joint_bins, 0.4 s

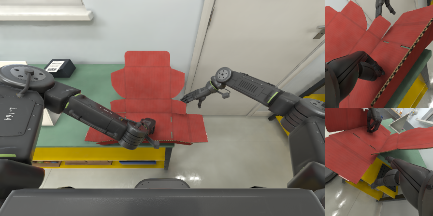R joints 67 45 -81 77 111 -67 -63, 514 -188 779, -14 -3 -99, 5 100 -3, 81, tips 15 24 105, 23 120 81, 4 129 86, -15 122 82, -32 104 71. L joints 89 30 -127 135 21 -73 108, 367 51 773, 1 0 -100, -95 31 -1, 0, tips 12 -42 102, 18 -37 104, 5 -40 104, -10 -42 102, -23 -44 92. Torso joints 647. Base. Head 0 54. Camera 124 -1 1307, 58 0 -81, 0 -100 0

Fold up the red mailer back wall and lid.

126 134 129 139 128 132 133 255 128 128 128 128 128 128 128 128 128 128 128 128 128 128 128 128 128 128 128 128 128 128 0 128 128 128 128 128 128 128 128 128 128 128 128 128 128 128 128 128 128 128 128 128
